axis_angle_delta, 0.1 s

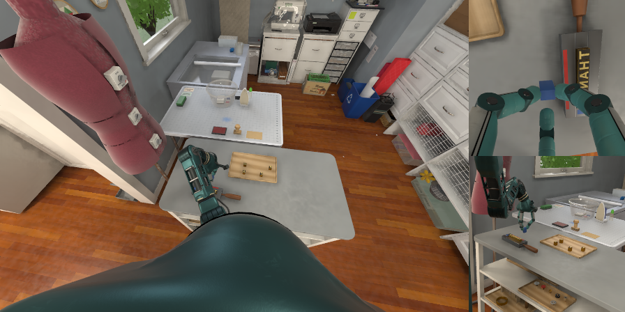R 468 187 829, -4 0 -100, -77 64 3, 22, tips 0 -17 153, 16 9 156, -19 11 153. Base. Camera 102 10 1551, 57 8 -82, 14 -99 0

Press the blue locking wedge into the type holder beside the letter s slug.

position: -2.3 2.9 -0.1; rotation: 0.16 0.36 0.92 2.3; gripper: 0.7; thumb: 0.0 0.3 -0.1; index: -0.4 -0.2 -0.2; middle: 0.0 0.0 0.0
base: 0.0 0.0 0.0
